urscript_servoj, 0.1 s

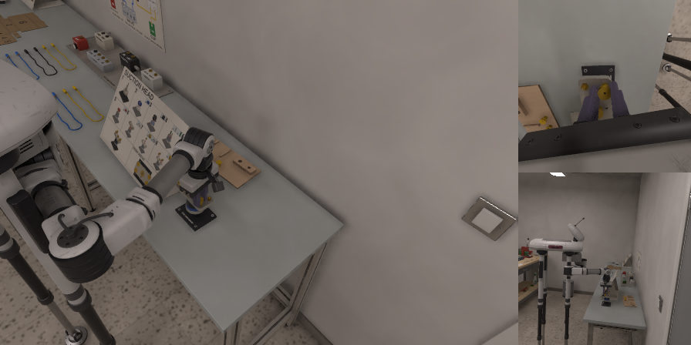R joints 117 99 -85 124 -79 90 102, 473 -320 134, 0 1 -100, -100 8 0, 19. Torso joints 675. Base. Camera -53 -735 935, 64 29 -71, 50 -86 10
servoj([2.0382, 1.7220, -1.4768, 2.1610, -1.3870, 1.5633, 1.7851])
rq_move(211)
set_torso([0.675])
set_base([0.000, 0.000, 0.0000])

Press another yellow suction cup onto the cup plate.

servoj([2.0365, 1.7254, -1.4707, 2.1593, -1.3810, 1.5662, 1.7859])
rq_move(180)
